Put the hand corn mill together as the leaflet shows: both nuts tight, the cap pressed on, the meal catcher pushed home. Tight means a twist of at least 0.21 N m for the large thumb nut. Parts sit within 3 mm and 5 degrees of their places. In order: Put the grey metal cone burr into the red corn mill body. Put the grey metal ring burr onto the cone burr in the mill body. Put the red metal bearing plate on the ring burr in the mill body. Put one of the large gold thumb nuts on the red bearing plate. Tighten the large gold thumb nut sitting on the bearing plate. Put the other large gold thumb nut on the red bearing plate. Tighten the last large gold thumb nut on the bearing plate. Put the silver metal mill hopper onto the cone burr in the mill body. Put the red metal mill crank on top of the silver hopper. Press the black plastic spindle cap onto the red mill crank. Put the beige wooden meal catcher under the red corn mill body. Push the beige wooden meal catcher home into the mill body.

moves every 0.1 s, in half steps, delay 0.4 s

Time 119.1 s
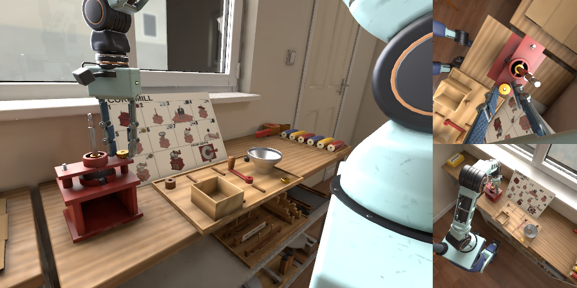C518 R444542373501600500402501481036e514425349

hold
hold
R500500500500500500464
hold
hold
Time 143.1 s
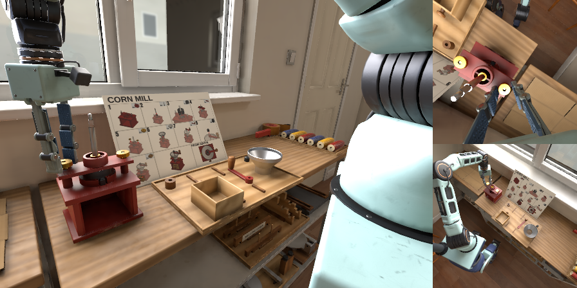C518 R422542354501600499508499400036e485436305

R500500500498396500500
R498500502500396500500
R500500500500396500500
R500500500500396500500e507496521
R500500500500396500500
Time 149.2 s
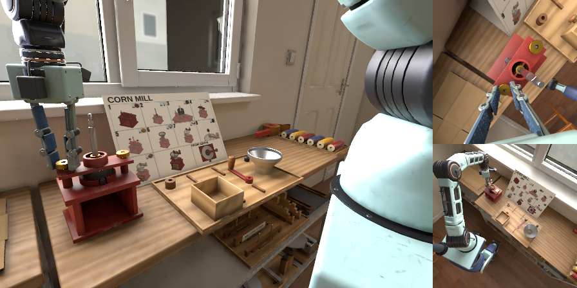C518 R423542355501600500600499494028e490431317

R498498498500604500500
R498498498502604500500
R498498498502602500500
R498498498500596500500
R498496498500562502500
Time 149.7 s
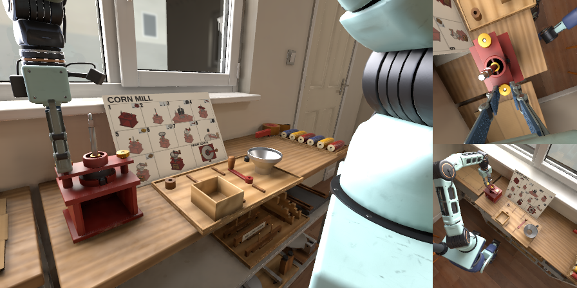C518 R423542354501600500549499413028e487434309

hold
R498496498500502500500
hold
hold
R498496498500498500515
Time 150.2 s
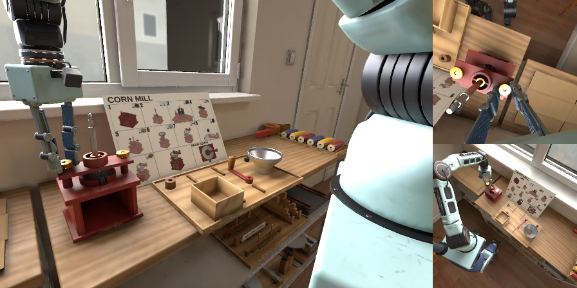C518 R422542354501600499475499403028e484437303

R498496498500498500507
R502500500
hold
hold
hold
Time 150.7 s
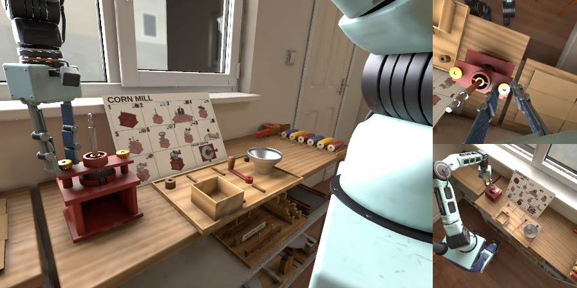C518 R422541353501600499476499403040e484437303

hold
R500500500500456500500
R500500500500412500500
R500500500500398500500
R500500500500396500500
R500500500500396500500
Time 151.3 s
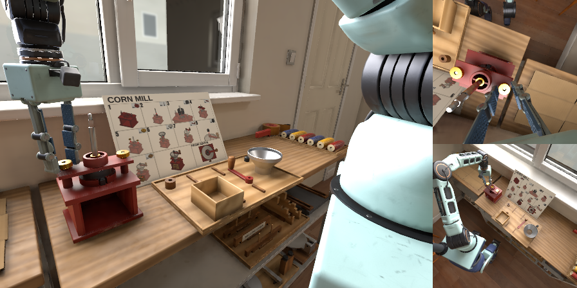C518 R422542353501600499480499402036e484437303

R500500502498396500500e510490523
R500498500498398500500
R500500500500396500500
R502500500500398500500
R500500500500396500500
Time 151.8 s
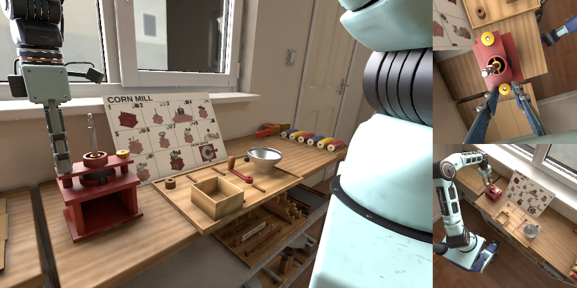C518 R422542354501600500570499428036e487433309

R500498500500398500500
R500500500500398498500
R500500500500396498500
R500500500498396500500
R502500502498398500500
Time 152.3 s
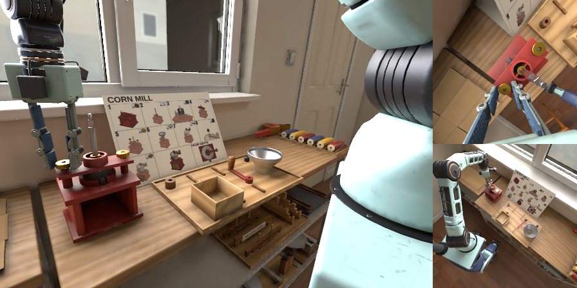C518 R422542355501600501596499529036e491430318

R502500502500396500500
R500500500500396500500
R498500498500396500500
R498500500500398500500
R500500500500396498500
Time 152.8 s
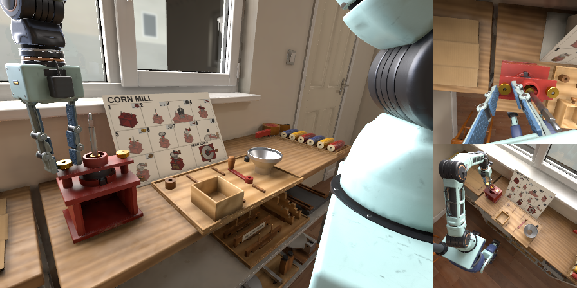C518 R422542355500600501538499592036e493429324

R502500500500398498500
R500500500498398500500
R500500500498396500500
R500500500500398500500
R500500498500398500500
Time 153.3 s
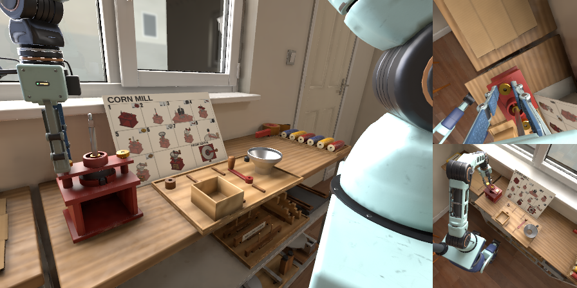C518 R421542354500600501436499577036e496430333

R500500500500396500500
R500500502500398500500
R500500500500398500500
R498502500500398500500e505510521
R498502500500406500500
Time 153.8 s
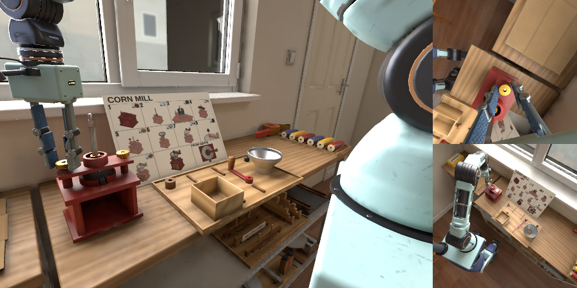C518 R421542354500600500401500488036e499431340

R500500500500440500500
hold
R500500498
R500500498500500498500
R500500500
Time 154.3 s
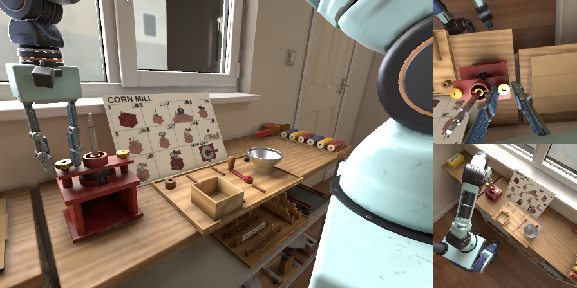C518 R422542354500600500443500418036e501433346

hold
hold
hold
R500500500500500502464
hold
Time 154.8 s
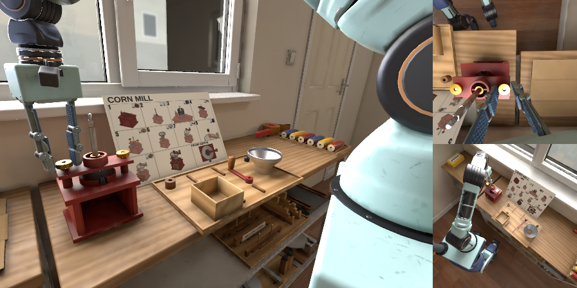C518 R422542353501600500444500417036e500433346

hold
hold
hold
hold
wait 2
R500500498498544500500
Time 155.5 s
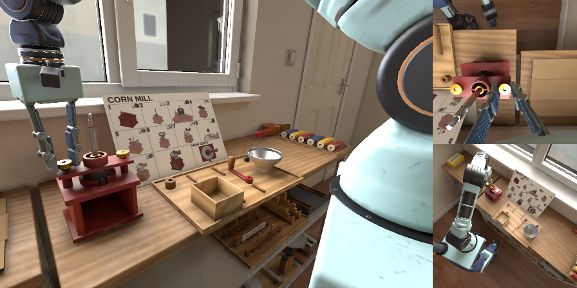C518 R422542354500600500444500417028e501433346

R500500498498588500500
R500500498500604500500
R500500498500606500500
R500500498500604500500
R500498498500602500500
R499498496500602500500
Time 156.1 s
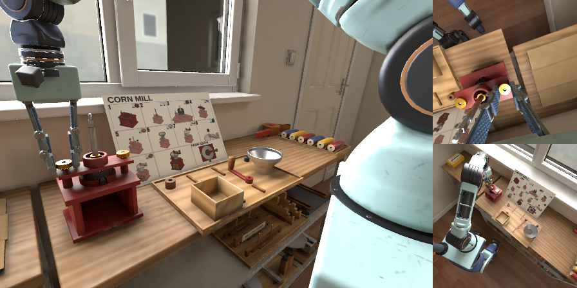C518 R422542354500600500410500456028e499432343

R499498496500606500500
R499498496500604500500
R497498496502604500500
R498498498502604500500
R498498498500604502500
